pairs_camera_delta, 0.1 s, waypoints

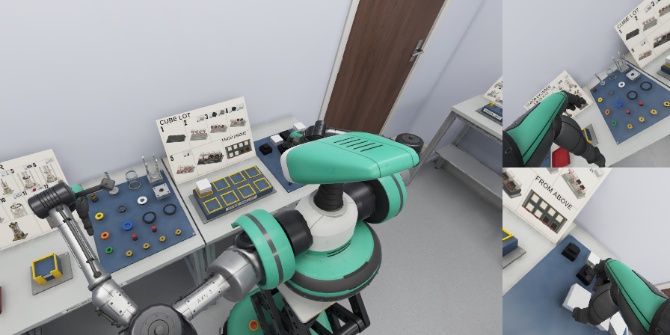R 202 -81 1384, -6 69 73, -53 -64 56, 39, tips 15 10 125, 14 84 125, 6 44 74, -10 40 66, -21 40 60. L -449 128 786, -6 69 72, 50 64 -58, 96, tips 15 12 123, 21 -106 124, 4 -106 125, -13 -107 122, -28 -104 102. Base. Camera 1017, 6 -69 -72

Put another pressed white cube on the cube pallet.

R: position x=+4 y=+4 z=+6 grip=+1 thumb thumb_x=+0 thumb_y=+0 thumb_z=+0 index index_x=+0 index_y=+1 index_z=+0 middle middle_x=+0 middle_y=+0 middle_z=+0 ring ring_x=+0 ring_y=+0 ring_z=+0 little little_x=+0 little_y=+0 little_z=+0 | L: position x=+0 y=+0 z=+0 rotation rx=+0.4 ry=-0.3 rz=-0.2 | base forward=+0 left=+1 turn_left=+0.0
